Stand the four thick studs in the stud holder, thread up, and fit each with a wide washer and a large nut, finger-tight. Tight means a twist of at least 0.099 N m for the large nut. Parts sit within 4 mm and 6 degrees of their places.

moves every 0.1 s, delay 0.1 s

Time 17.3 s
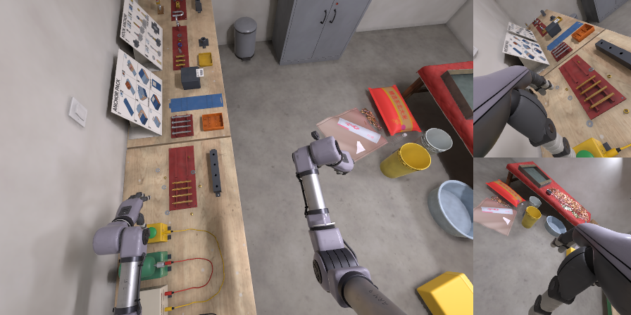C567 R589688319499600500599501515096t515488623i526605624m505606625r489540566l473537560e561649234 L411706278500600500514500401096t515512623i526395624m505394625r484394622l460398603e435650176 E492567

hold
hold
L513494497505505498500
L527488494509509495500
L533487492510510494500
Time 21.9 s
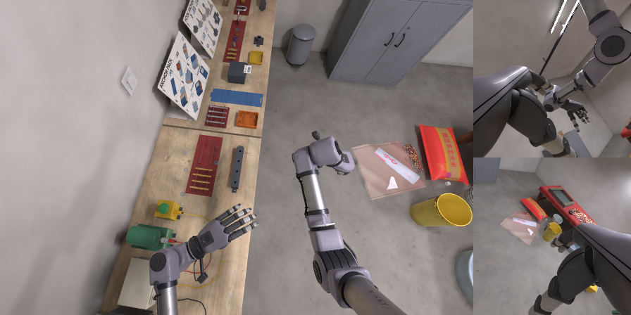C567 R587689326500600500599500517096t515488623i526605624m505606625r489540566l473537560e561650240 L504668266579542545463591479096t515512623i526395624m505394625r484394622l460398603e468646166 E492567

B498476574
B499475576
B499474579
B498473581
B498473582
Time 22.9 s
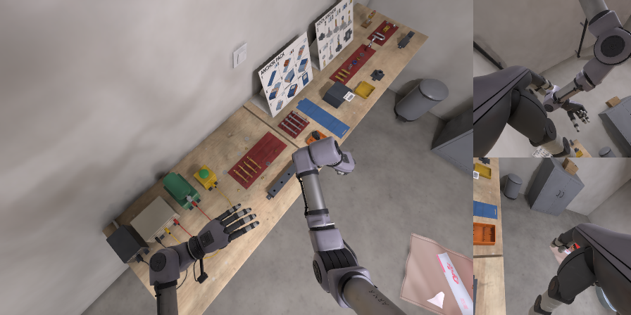C566 R588688330500600500598500517096t515488623i526605624m505606625r489540566l473537560e562648244 L506666269578542545463591479096t515512623i526395624m505394625r484394622l460398603e470644169 E492567

R501499500500500500500 B498474580
B498475576
B498475575
B499477570
B499478566
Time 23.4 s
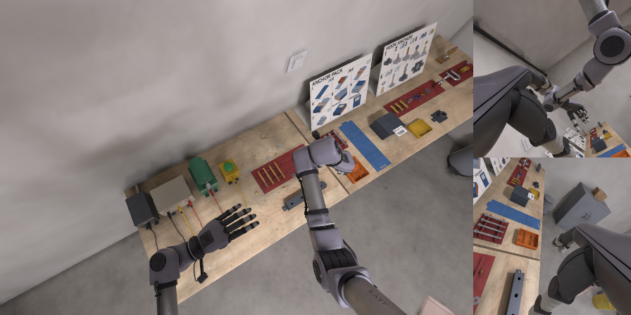C567 R590690323500600500599500516096t515488623i526605624m505606625r489540566l473537560e564651238 L508669263579542544463591479096t515512623i526395624m505394625r484394622l460398603e471647164 E492567

B498480562
B498481558
B499483553
B499485547
B499487541
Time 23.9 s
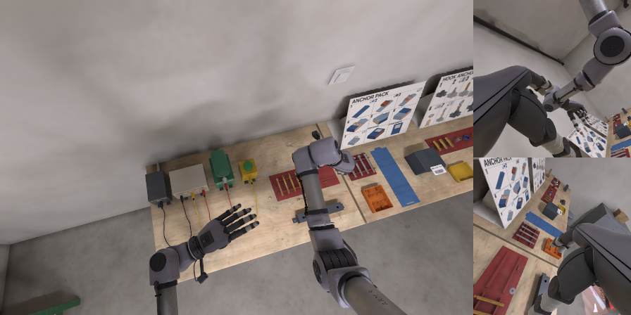C566 R590688327500600500599500516096t515488623i526605624m505606625r489540566l473537560e564649241 L507667267579542545463591479096t515512623i526395624m505394625r484394622l460398603e471645168 E492567

B499488535
B499490529
R500500500 B499493522
B499495516
B499497510
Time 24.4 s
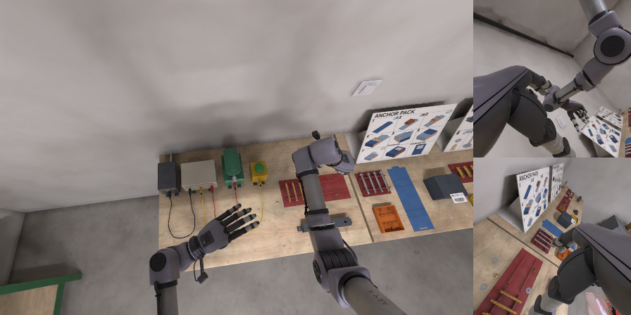C566 R585686327500600500599500516096t515488623i526605624m505606625r489540566l473537560e558647242 L502665268579542544463591479096t515512623i526395624m505394625r484394622l460398603e465643168 E492567

hold
hold
hold
hold
E488499
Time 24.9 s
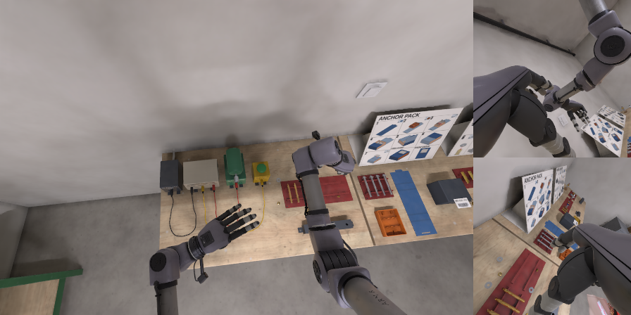C566 R586686327500600500599500515096t515488623i526605624m505606625r489540566l473537560e559647241 L502665268579542544463591479096t515512623i526395624m505394625r484394622l460398603e465643169 E492567

E462497
E429494
E399492
E382490
E380490
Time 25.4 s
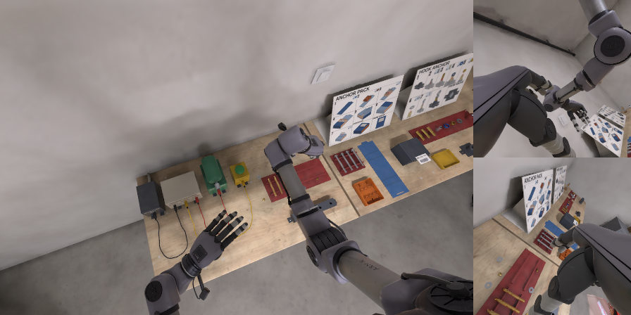C566 R568690340500600500593500537096t515488623i526605624m505606625r489540566l473537560e561651251 L501669264567542561468591472096t515512623i526395624m505394625r484394622l460398603e486647159 E474565

E397491
E429494
hold
hold
hold
